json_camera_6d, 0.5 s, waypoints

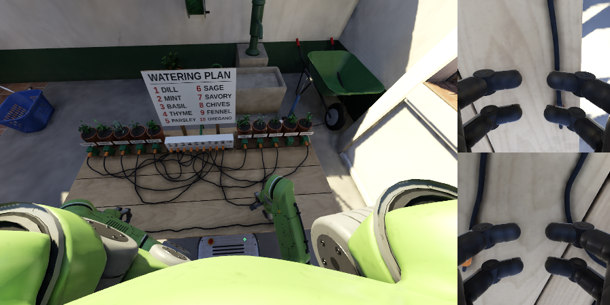R 167 248 703, 2 52 85, -42 -77 48, 20, tips 19 -18 131, 18 18 130, -18 18 131, -18 -18 131. L -455 315 657, -3 52 85, -10 85 -52, 20, tips 18 18 130, 18 -18 130, -18 -18 131, -18 18 131. Base. Camera 764, 0 -53 -85
{"right": {"position": [0.167, 0.248, 0.703], "rotation": [-0.907, 0.368, -0.205, -0.421, -0.770, 0.479], "gripper": 0.020, "thumb": [0.019, -0.018, 0.131], "index": [0.018, 0.018, 0.130], "middle": [-0.018, 0.018, 0.131], "ring": [-0.018, -0.018, 0.131]}, "left": {"position": [-0.455, 0.315, 0.657], "rotation": [0.994, 0.105, -0.028, -0.104, 0.849, -0.518], "gripper": 0.020, "thumb": [0.018, 0.018, 0.130], "index": [0.018, -0.018, 0.130], "middle": [-0.018, -0.018, 0.131], "ring": [-0.018, 0.018, 0.131]}, "base": [0.000, 0.000, 0.000]}

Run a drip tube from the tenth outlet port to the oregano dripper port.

{"right": {"position": [0.165, 0.276, 0.696], "rotation": [-0.948, 0.273, -0.167, -0.320, -0.804, 0.501], "gripper": 0.020, "thumb": [0.019, -0.019, 0.131], "index": [0.018, 0.018, 0.130], "middle": [-0.018, 0.018, 0.131], "ring": [-0.018, -0.018, 0.131]}, "left": {"position": [-0.495, 0.350, 0.652], "rotation": [0.999, -0.029, 0.026, 0.038, 0.848, -0.529], "gripper": 0.020, "thumb": [0.018, 0.018, 0.130], "index": [0.018, -0.019, 0.131], "middle": [-0.018, -0.019, 0.131], "ring": [-0.018, 0.019, 0.131]}, "base": [0.000, 0.000, 0.001]}
